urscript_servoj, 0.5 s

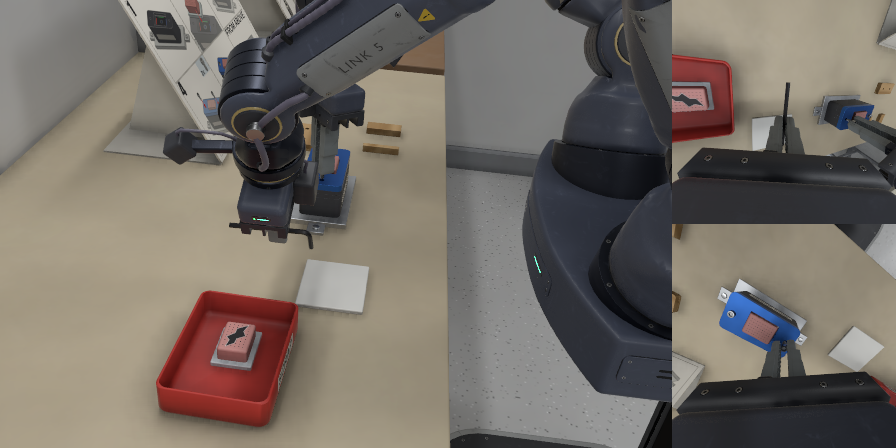R joints 5 50 41 96 -54 66 -155, 463 -46 86, 0 0 -100, -59 81 0, 9. L joints 2 36 2 97 5 47 -4, 490 130 89, 0 -42 -91, -1 -91 42, 4. Torso joints 538. Base. Camera 376 770 521, 6 -84 -54, -99 -12 6
servoj([0.0810, 0.8759, 0.7099, 1.6795, -0.9452, 1.1570, -2.7091]) # right
rq_move(235) # right
servoj([0.0285, 0.6338, 0.0302, 1.6924, 0.0930, 0.8147, -0.0744]) # left
rq_move(246) # left
set_torso([0.538])
set_base([0.000, 0.000, 0.0000])

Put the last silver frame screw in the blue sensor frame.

servoj([0.0790, 0.8825, 0.7053, 1.6809, -0.9509, 1.1503, -2.7041]) # right
rq_move(240) # right
rq_move(255) # left
set_base([0.000, 0.000, 0.0002])
